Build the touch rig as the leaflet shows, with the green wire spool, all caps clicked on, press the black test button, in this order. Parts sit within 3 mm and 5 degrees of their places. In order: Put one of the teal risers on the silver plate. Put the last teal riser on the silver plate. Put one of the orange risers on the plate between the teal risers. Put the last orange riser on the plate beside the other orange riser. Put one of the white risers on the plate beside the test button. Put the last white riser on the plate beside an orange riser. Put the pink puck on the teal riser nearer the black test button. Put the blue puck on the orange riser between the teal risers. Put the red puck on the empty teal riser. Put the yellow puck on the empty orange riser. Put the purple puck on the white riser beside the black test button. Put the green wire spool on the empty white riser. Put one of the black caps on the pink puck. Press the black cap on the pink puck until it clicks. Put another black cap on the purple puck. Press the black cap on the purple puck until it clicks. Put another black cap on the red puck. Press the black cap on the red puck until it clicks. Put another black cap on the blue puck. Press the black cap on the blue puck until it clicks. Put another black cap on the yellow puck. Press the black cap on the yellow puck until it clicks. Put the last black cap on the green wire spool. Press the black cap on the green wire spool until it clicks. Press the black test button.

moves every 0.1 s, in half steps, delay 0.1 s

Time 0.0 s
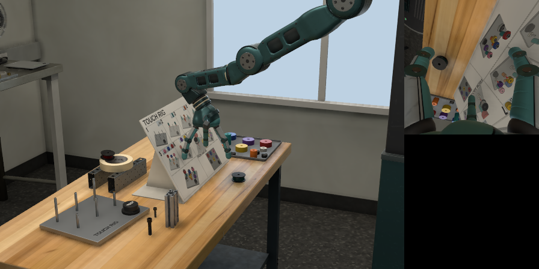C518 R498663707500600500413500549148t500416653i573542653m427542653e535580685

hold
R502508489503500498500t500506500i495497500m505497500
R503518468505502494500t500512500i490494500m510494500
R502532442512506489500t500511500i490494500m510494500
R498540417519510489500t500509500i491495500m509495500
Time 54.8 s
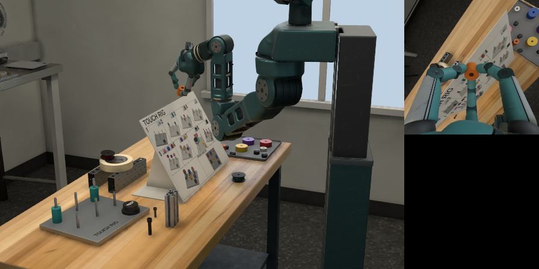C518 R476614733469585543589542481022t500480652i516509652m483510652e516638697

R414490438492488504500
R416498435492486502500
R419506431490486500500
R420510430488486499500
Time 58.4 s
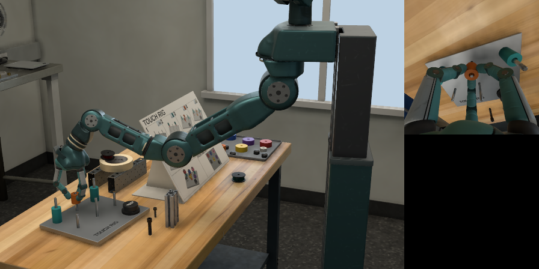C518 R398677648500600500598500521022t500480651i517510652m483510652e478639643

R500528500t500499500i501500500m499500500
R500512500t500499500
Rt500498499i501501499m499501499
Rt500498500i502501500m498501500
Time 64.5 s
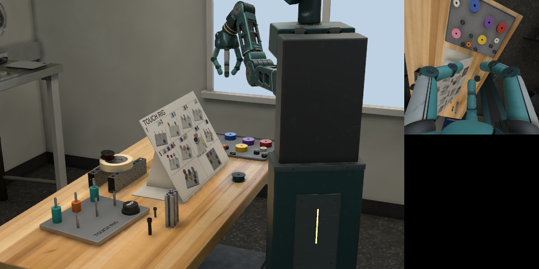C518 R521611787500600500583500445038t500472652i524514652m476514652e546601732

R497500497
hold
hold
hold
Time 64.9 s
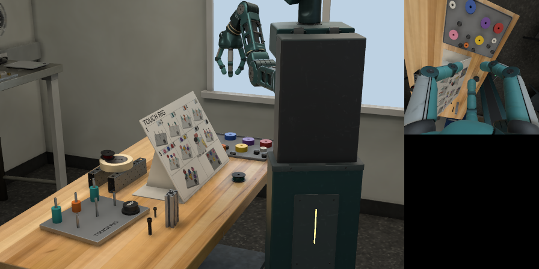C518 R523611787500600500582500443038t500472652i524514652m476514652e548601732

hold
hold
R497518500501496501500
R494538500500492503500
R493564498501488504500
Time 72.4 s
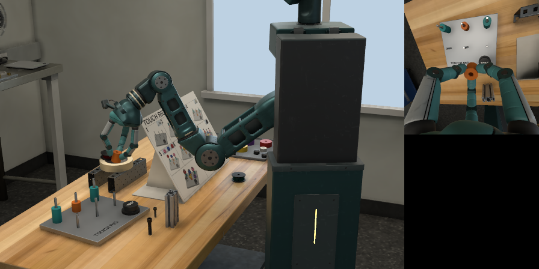C518 R433641644472596495587528541022t500480652i516509652m483510652e501645652

R433580481499506484500m514490492
R441582487499504487500m514490492
R462568495499502493500m513490492
R482550498500502497500m513490492
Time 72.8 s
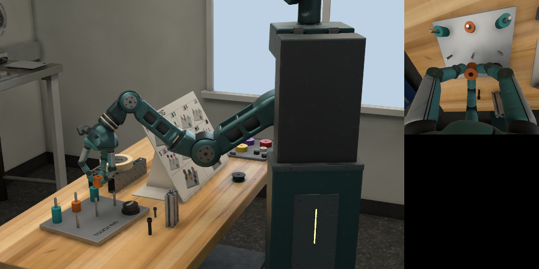C518 R418660638487599495591514538022t500480652i516509652m483510652e497641649

R494526503m513490492
R500508503i486491492m513490492
R500500503500500503500i486491492m513490492
Ri486491492m513490493
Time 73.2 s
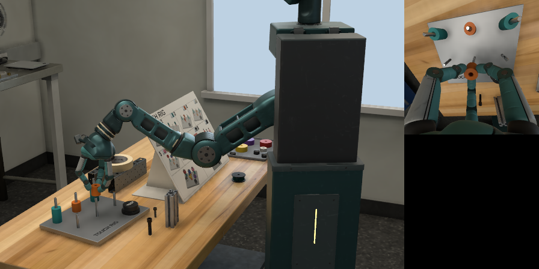C518 R416665638487599495592514537022t500480652i516509652m483510652e498641648

Ri486491492m513489493
R499506501i486491492m513489493
R499514501i486491492m513489492
R500518503i486491492m513489492
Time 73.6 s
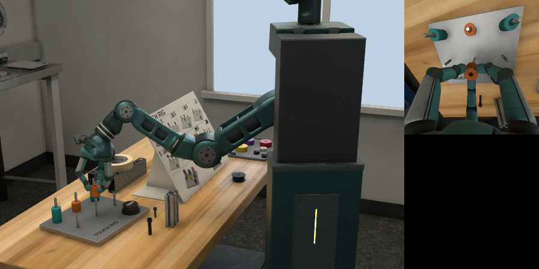C518 R416666638487599495592514537022t500480652i516509652m483510652e498641649

R500520503i486491492m513489492
R500530500t500512494i486491492m513489492
R500540500i486491492m513489492
R500550500i486491492m513489492
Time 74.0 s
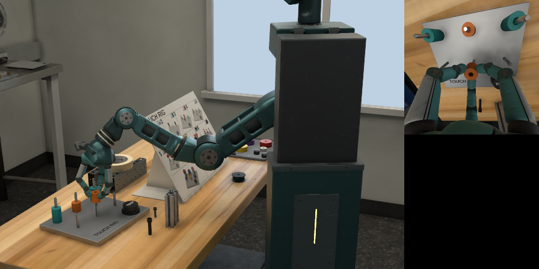C518 R416672639487599495592514537022t500480652i516509652m483510652e500643649

R500552500t500509496i489493494m510492494
R500544500t500503499i496498499m503497499
R500530500t500499500i501500500m499500500
Rt500499500i501501500
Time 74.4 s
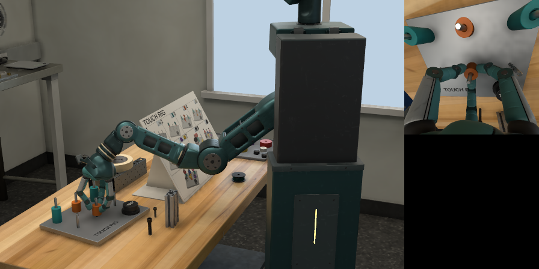C518 R416682639487599495592514537024t500479652i517510652m482510652e502647649

R501504501t500498500i501501500m499501500
Rt500498500i502501500m498501500
Rt500495500i506503500m495503500
Rt500495500
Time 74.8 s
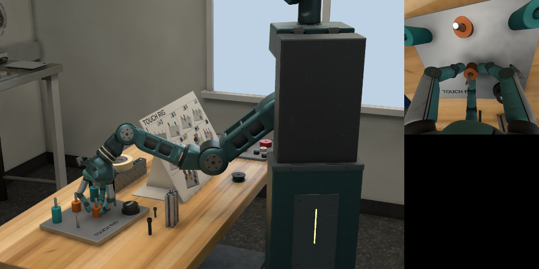C518 R416683639487599495592514537029t500476652i519511652m480511652e503647649

Rt500497500
R500488500i502501500
R500466500
R501440504
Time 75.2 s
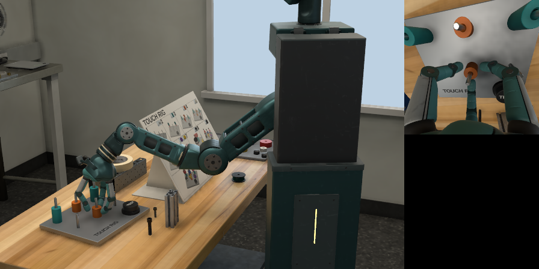C518 R416681639487599495592514538038t500472652i524514652m476514652e503647649

R505416509499502501500
R509400519500504503500
R515396530500504506500
R520396539498504507500
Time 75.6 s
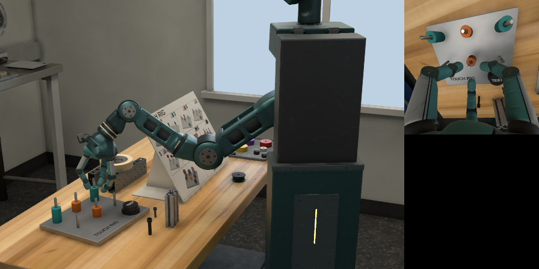C518 R417662642484599495592516536038t500472652i524514652m476514652e499643650

R524402546500506508500
R528408553500508508500
R531410559501508510500
R533416565500508511500
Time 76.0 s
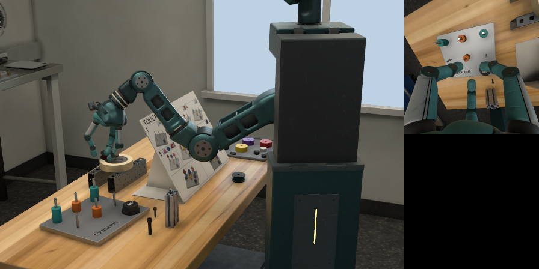C518 R423641652477597495592523531038t500472652i524514652m476514652e497639655

R539422570501510513500
R542430576502512511500
R546436578502512511500
R549444581504512513500
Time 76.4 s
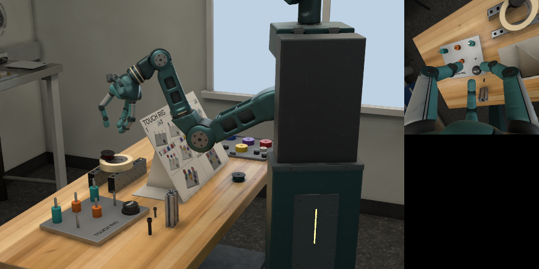C518 R431625668467594499592532524038t500472652i524514652m476514652e495635665

R551452584505512511500
R555460588505514511500
R558468591507514510500
R562480590508514509500
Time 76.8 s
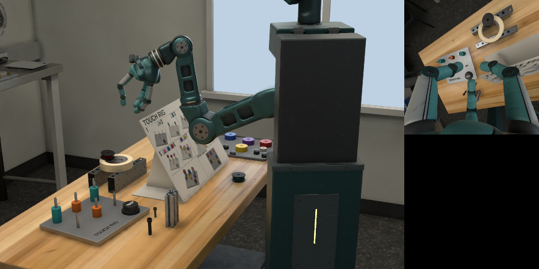C518 R442615687458591506590540517038t500472652i524514652m476514652e498633677

R564488588510514507500
R565496587508514506500
R567504585508516503500
R568512584508516500500
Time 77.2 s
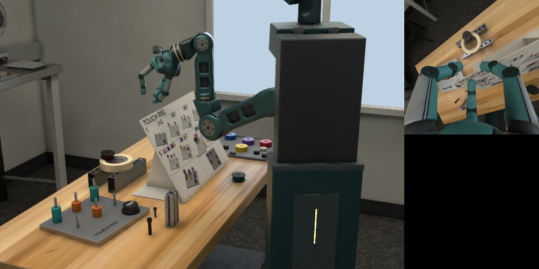C518 R456612706454587516589545510038t500472652i524514652m476514652e506634691

R570516583508514500500
R573522580509514497500
R576528577506514495500
R576532574504514493500
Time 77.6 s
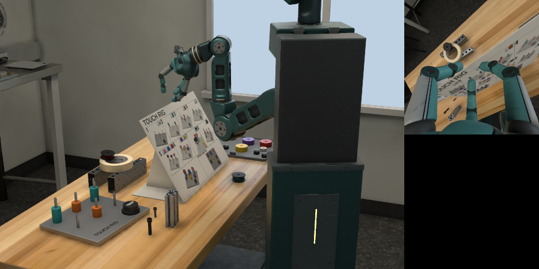C518 R472616724457586527590544503038t500472652i524514652m476514652e518639701

R576534572503514492500
R576536572502514490500
R576538569500514489500
R577540565499514487500
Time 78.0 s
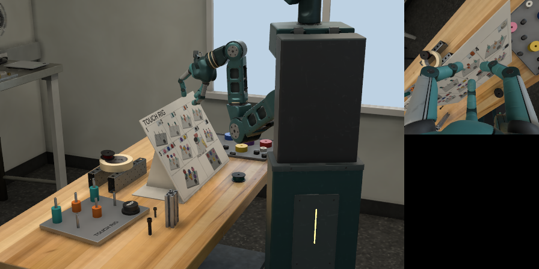C518 R489624740466588532592538494038t500472652i524514652m476514652e531643707

R579542563496514487500
R579544563493512487500
R579544563493512487500
R580546562493512487500
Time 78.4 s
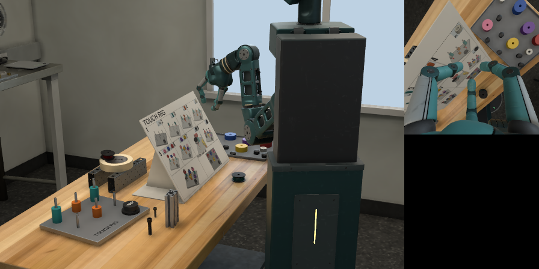C518 R506634754477592531594529484038t500472652i524514652m476514652e543647710

R580548559490512487500
R582548558488510487500
R580548556486510488500
R580550556485510490500
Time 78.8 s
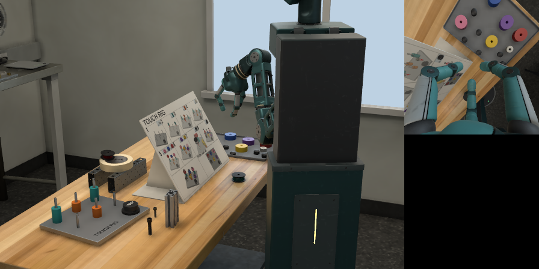C518 R524644767488596525595518474038t500472652i524514652m476514652e554647712

R580552556485510490500
R579554555483508491500
R578558553482508492500
R575564550483506494500
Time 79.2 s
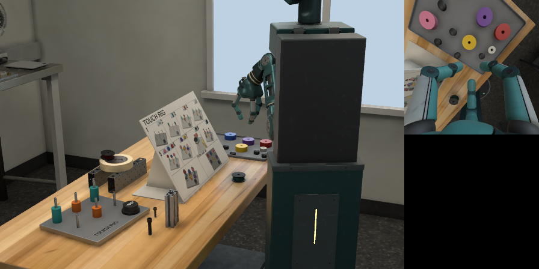C518 R542656779496599512594508466038t500472652i524514652m476514652e562645716

R567570544485506495500
R553570536489504497500
R533558521493502498500
R514540509
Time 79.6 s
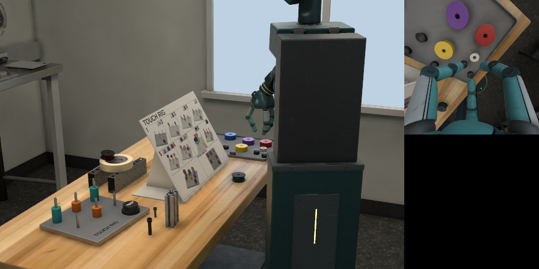C518 R555671787499600501593501463038t500472652i524514652m476514652e569640719

R504518504
R500504500501502499500
hold
hold
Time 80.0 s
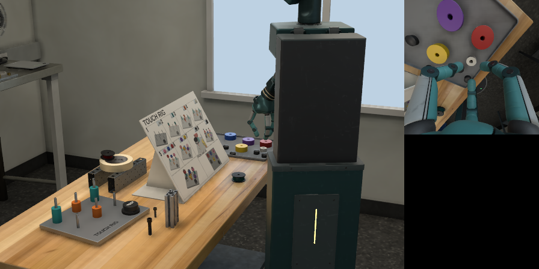C518 R556675788500600500592500462038t500472652i524514652m476514652e570641719

R500522500
R499542499
R499552499
R499548501
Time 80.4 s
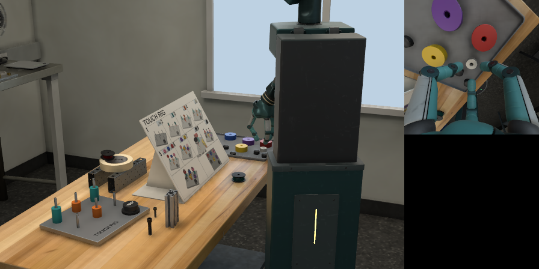C518 R556681787500600500592500462038t500472652i524514652m476514652e570642718

R500538500
R500526500t500502500i498499500m502499500
R500514500t500507500i493496500m507496500
R500506500t500511500i490494500m510494500
